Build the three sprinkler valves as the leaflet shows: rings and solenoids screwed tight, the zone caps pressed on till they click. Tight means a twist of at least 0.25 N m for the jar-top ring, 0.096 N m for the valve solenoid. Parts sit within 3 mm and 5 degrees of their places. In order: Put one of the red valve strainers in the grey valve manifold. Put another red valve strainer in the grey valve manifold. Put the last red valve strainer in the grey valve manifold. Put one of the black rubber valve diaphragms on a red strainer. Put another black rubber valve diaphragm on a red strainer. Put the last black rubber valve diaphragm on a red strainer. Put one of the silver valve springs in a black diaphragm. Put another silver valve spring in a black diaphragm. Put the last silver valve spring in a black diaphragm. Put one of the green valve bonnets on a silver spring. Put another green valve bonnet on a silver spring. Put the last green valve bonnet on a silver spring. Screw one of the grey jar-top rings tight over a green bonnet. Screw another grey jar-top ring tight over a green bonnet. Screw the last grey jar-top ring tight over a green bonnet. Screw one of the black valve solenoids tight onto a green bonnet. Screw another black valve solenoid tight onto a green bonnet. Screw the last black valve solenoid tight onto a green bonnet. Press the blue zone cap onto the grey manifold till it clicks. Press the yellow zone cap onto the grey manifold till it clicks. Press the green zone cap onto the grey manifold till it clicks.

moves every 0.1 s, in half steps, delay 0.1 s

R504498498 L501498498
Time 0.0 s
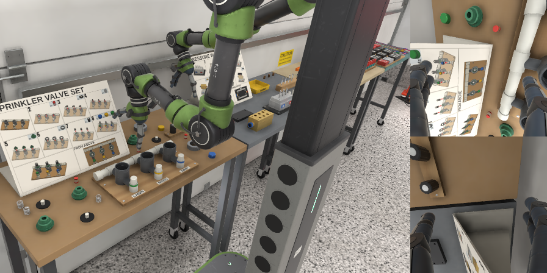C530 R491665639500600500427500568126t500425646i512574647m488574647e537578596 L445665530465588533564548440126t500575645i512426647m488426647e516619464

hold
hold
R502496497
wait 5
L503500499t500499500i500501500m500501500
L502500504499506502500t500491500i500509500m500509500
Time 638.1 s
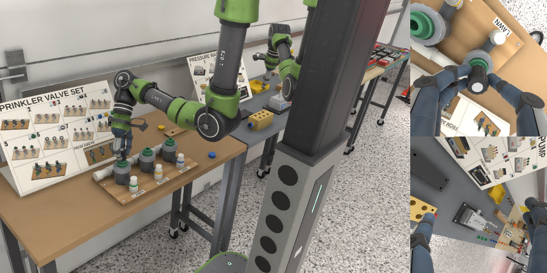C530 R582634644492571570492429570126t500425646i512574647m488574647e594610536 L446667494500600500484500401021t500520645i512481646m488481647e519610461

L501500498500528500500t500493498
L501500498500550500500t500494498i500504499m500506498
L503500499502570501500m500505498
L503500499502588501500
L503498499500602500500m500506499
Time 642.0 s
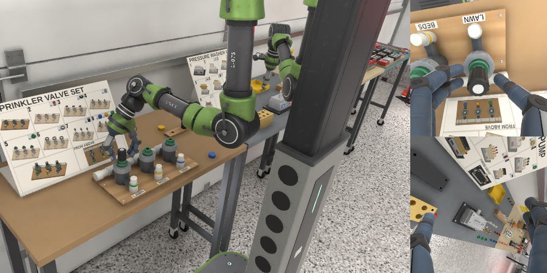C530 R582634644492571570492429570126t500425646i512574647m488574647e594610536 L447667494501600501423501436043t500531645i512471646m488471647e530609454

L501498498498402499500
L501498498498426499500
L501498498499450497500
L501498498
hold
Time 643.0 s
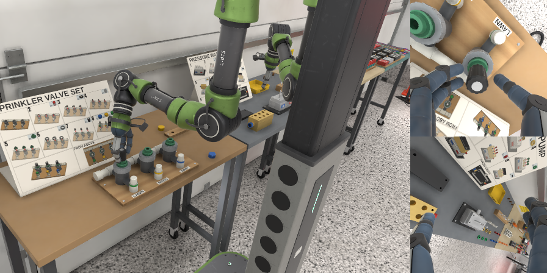C530 R582634644492571570492429570126t500425646i512574647m488574647e594610536 L446667494500600500485500401043t500531645i512471646m488471647e519610461

Li500511500
Lt500498500i500501500m500502500
Lt500495498i500504499m500505498
Lt500494498i500504499m500505498
Lt500495499m500505499
Lt500497500i500502500
L501500498500502500500t500497499i500502499
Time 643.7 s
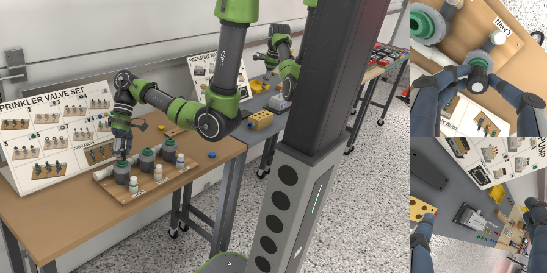C530 R582634644492571570492429570126t500425646i512574647m488574647e594610536 L446667494500600500485500401022t500520645i512481646m488481646e520610461

L501500498500514500500t500495499i500503499m500505499
L501500498500528500500
L501500498500550500500
L501500498500570500500
L503498499500588500500
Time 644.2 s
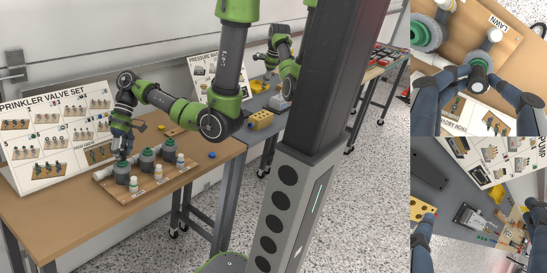C530 R582634644492571570492429570126t500425646i512574647m488574647e594610536 L446667494500600500462500408022t500520645i512481646m488481646e522610459

L503498499500602500500t500494498i500504499m500505498
L503498499500610500500i500505499m500506498
L503500499502614501500t500492497
L503500499501616503500
L503500499501614503500
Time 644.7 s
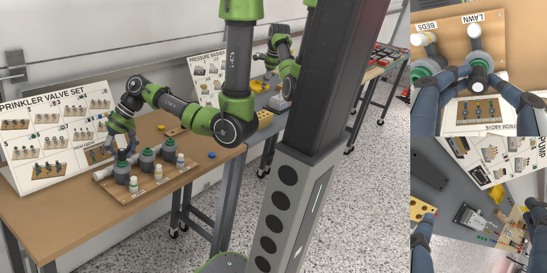C530 R582634644492571570492429570126t500425646i512574647m488574647e594610536 L446667494501600500412501452021t500520645i512482646m488482646e530609454

L503498499501604503500
L504498498501592503500
L504498498502572501500
L504498498502552501500
L504498498502532501500
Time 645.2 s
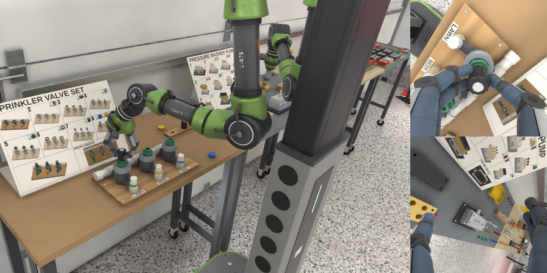C530 R582634644492571570492429570126t500425646i512574647m488574647e594610536 L446667494500600499401501516021t500520645i512483646m488482646e539607451

hold
hold
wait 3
Lt500496499i500502500m500503500
Lt500501500i500501500m500501500
Lt500501500i500498500m500498500
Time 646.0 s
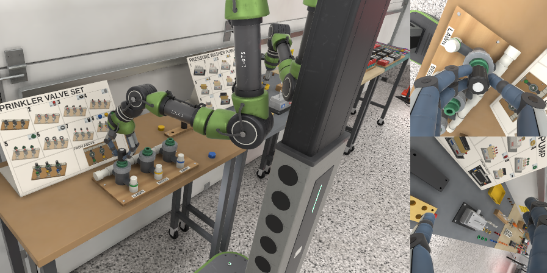C530 R582634644492571570492429570126t500425646i512574647m488574647e594610536 L446667494500600500403500526022t500521645i512482646m488482646e540607451

Lt500502500i500497500m500497500
Lt500503500i500495500m500495500
Lt500508500i500491500m500491500
Lt500509500i500491500m500492500
Lt500505500m500494500
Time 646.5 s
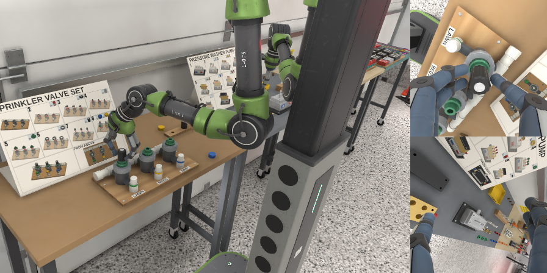C530 R582634644492571570492429570126t500425646i512574647m488574647e594610536 L447667494500600500403500526035t500528645i512476646m488475646e540607451

hold
Lm500498500
L501498498500490500500
L501500498500474500500
L501500498500450500500
L501500498500422500500
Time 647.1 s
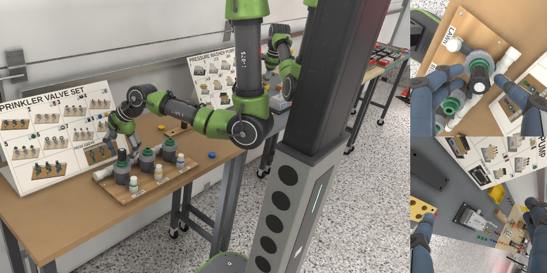C530 R582634644492571570492429570126t500425646i512574647m488574647e594610536 L447667494500600500402500521044t500531645i512471646m488470647e540607451

L500498500500396500500
L498498499500376500500
L498498499499364502500
L498498499499360502500
L498498499497366501500
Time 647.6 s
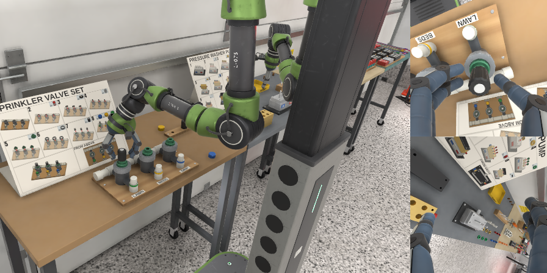C530 R582634644492571570492429570126t500425646i512574647m488574647e594610536 L447667494501600501412501452044t500531645i512471646m488470647e532608452

L498498499497380501500
L501498498498402499500
L501498498498426499500
L501498498498450499500
hold
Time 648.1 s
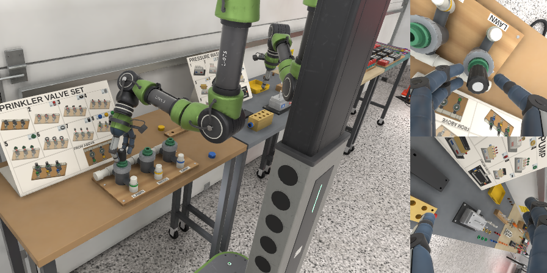C530 R582634644492571570492429570126t500425646i512574647m488574647e594610536 L446667494500600500473500404044t500531645i512471646m488470647e521610460

hold
hold
hold
hold
Lt500492500i500507500m500508500
L501500498t500488500i500511500m500512500
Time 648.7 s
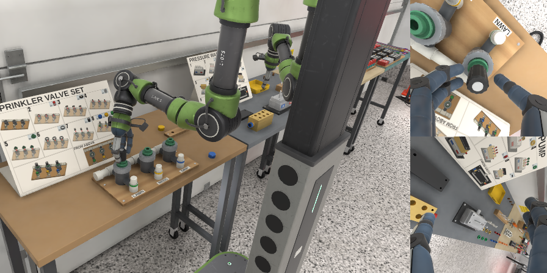C530 R582634644492571570492429570126t500425646i512574647m488574647e594610536 L446667494500600500484500401044t500531645i512471646m488470647e519610461

Lt500489500i500511500m500511500
Lt500497499i500502500m500503499
Lt500501500i500502500m500503500
Lt500498500
Lt500493499i500504499m500505499
Lt500491498i500505499m500506498
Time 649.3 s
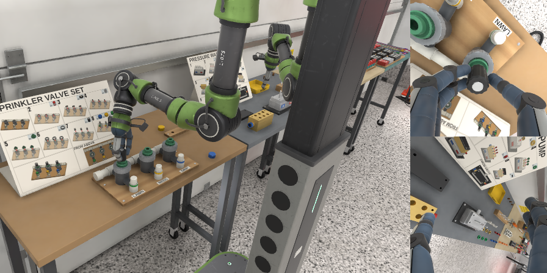C530 R582634644492571570492429570126t500425646i512574647m488574647e594610536 L446667494500600500484500401022t500520645i512481646m488481647e519610461

Lt500494498i500504499m500505498
Lt500494498i500504499
L503500499500506500500i500505499
L503500499500518500500m500505499
L503498499500538500500
L501498498500560500500
L501500498500580500500t500493497m500506498
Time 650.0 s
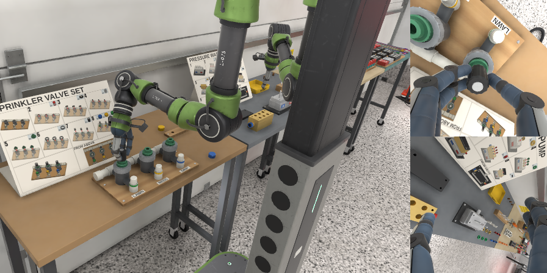C530 R582634644492571570492429570126t500425646i512574647m488574647e594610536 L446667494500600500476500403021t500520645i512481646m488482647e520610461

L503500499502596501500t500492497i500506498
L503500499502606501500
L504498498502614501500m500506498
L504498498500616500500
L504498498499616502500
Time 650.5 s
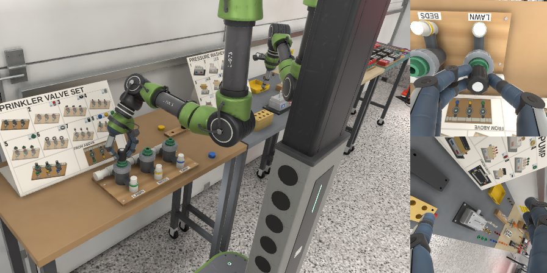C530 R582634644492571570492429570126t500425646i512574647m488574647e594610536 L446667494501600500422501438021t500520645i512482646m488482646e529609454

L504498498501610503500
L503498499502600504500
L503498499502582504500t500491497i500503499
L502498501501564503500
L502500501502542501500
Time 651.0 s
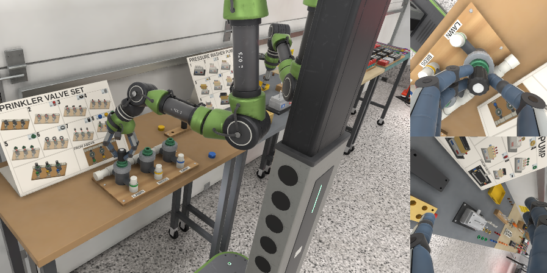C530 R582634644492571570492429570126t500425646i512574647m488574647e594610536 L446667494501600500400501507021t500521645i512484646m488482646e539607451

L503500499502524501500
hold
hold
hold
hold
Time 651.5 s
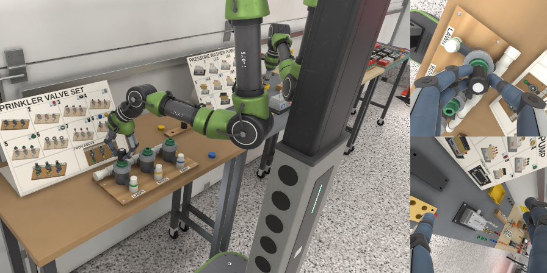C530 R582634644492571570492429570126t500425646i512574647m488574647e594610536 L446667494500600500403500525021t500520645i512483646m488482646e540607451

Lt500493498i500502499m500504499
Lt500498500i500501500m500501500
Lt500501500i500499500m500499500
Lt500502500i500498500m500498500
Lt500503500i500496500m500497500
Lt500504500i500495500m500495500
Lt500509500i500490501m500491500
Lt500507500m500492500
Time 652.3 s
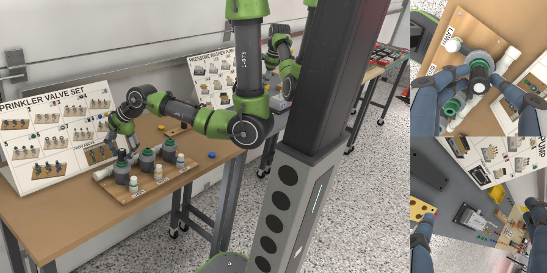C530 R582634644492571570492429570126t500425646i512574647m488574647e594610536 L447667494500600500403500526030t500525645i512479646m488478646e541607451

Lt500504500m500494500
Li500497500
L500498500500498500500i500498500
L500498500500484500500
L500498500500464500500
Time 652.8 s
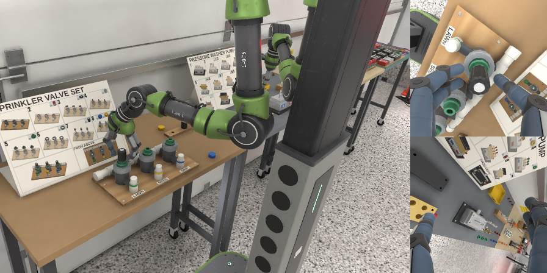C530 R582634644492571570492429570126t500425646i512574647m488574647e594610536 L446667494500600500403500525043t500531645i512471647m488471647e540607451

L501500498500434500500
L501500498500408500500
L499500497500384500500
L498498499500370500500
L497496498499362502500
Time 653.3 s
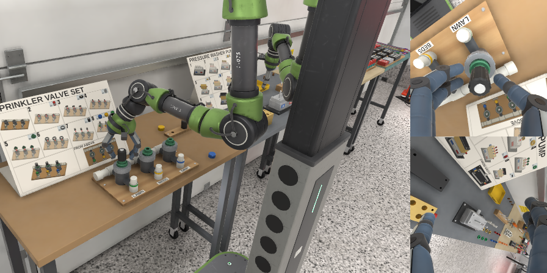C530 R582634644492571570492429570126t500425646i512574647m488574647e594610536 L447668494501600501408501461043t500531645i512470647m488470647e533608452

L498498499497360501500
L499498497497372501500
L501498498498388499500
L501498498498414499500
L500498500498438499500
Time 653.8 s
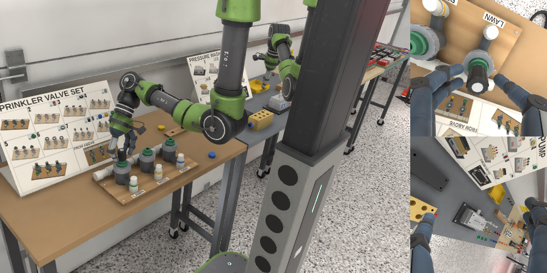C530 R582634644492571570492430571126t500425646i512574647m488574647e594610536 L446667494499600501464500407043t500531645i512470647m488470647e524610458

L501498498498464499500
hold
hold
hold
hold
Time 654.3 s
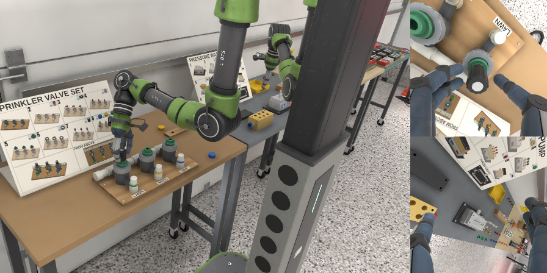C530 R582634644492571570492429570126t500425646i512574647m488574647e594610536 L446667494500600500484500401043t500531645i512470647m488470647e519610461

L503500499t500496500i500504500m500504500
Lt500488500i500512500m500512500
L505500499t500488500
Lt500497499i500503499m500503499
L503500499500512500500t500499500i500503500m500502500
L501500498500528500500t500497500i500502500m500502500
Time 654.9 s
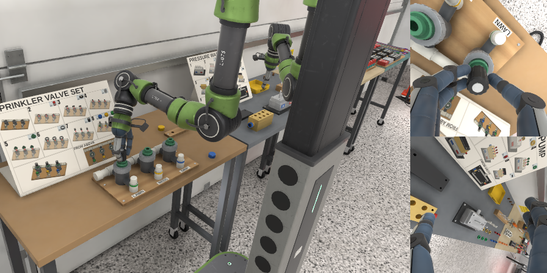C530 R582634644492571570492429570126t500425646i512574647m488574647e594610536 L447667494500600500484500401025t500522645i512480646m488479646e520610461

L501500498500550500500t500493498i500505499m500505499
L501498498500570500500t500490497i500506498m500507498
L503498499500588500500
L503498499502602501500
L503498499502610501500
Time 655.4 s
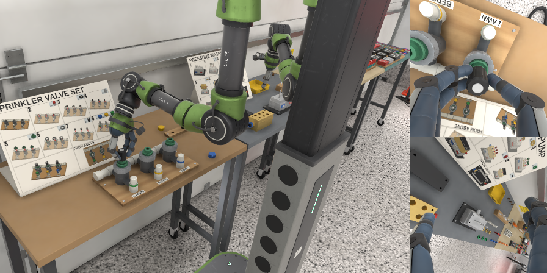C530 R582634644492571570492429570126t500425646i512574647m488574647e594610536 L447668494501600500445500417021t500520645i512483646m488481646e524610458

L503498499502616501500m500506498
L503498499502616501500
L501498503501614503500i500501500m500507498
L502498501501606503500
L502500504502594504500i500502499m500506498
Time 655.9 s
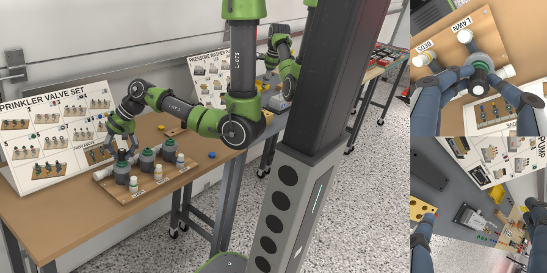C530 R582634644492571570492429570126t500425646i512574647m488574647e594610536 L447668493501600499402501481020t500520645i512485645m488481646e535608451

L503500502501574503500
L504500500502554501500
L505498503502532501500
hold
hold
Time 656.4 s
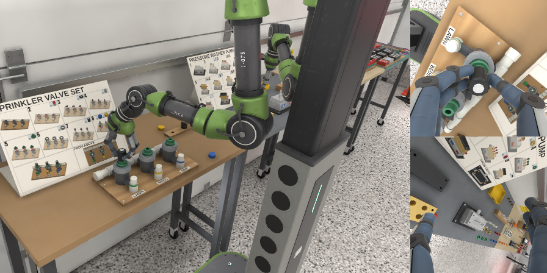C530 R582634644492571570492429570126t500425646i512574647m488574647e594610536 L446668494500600499403500524021t500521645i512484645m488482646e540607451

Lm500504499
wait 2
Lt500495499i500502500m500502500
Lt500499500i500501500m500500499
Lt500501500i500499500m500499500
Lt500503500i500497500m500497500
Lt500503499i500495500m500496500
L503500499t500507499i500490500m500491500
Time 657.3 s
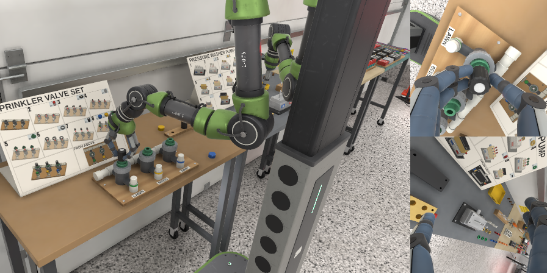C530 R582634644492571570492429570126t500425646i512574647m488574647e594610536 L447667494500600500403500525025t500524646i512483645m488481646e541607451

Lt500508500i500490501m500491501
Lt500505500i500492501
hold
Li500497500
L501500498500492500500
